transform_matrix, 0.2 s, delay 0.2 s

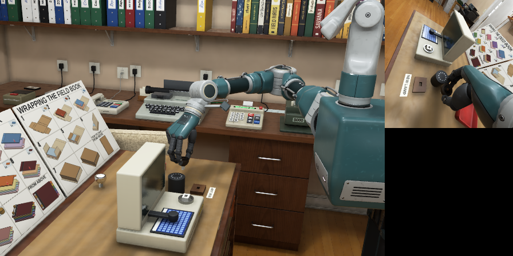R 464 -221 102, 1 2 -100, 57 82 2, 26, tips 14 26 124, 23 68 125, 5 66 125, -10 43 56, -22 42 51. Camera 355 914 579, 7 -95 -31, -100 -9 3
matrix: -0.820 0.572 0.006 0.464 0.572 0.820 0.018 -0.221 0.006 0.018 -1.000 0.102; gripper: 0.026; thumb: 0.014 0.026 0.124; index: 0.023 0.068 0.125; middle: 0.005 0.066 0.125; ring: -0.010 0.043 0.056; little: -0.022 0.042 0.051

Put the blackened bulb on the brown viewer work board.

matrix: -0.773 0.634 0.008 0.477 0.634 0.773 0.009 -0.259 0.000 0.012 -1.000 0.061; gripper: 0.011; thumb: 0.018 0.056 0.113; index: 0.021 0.052 0.120; middle: 0.005 0.054 0.120; ring: -0.011 0.042 0.056; little: -0.021 0.042 0.051
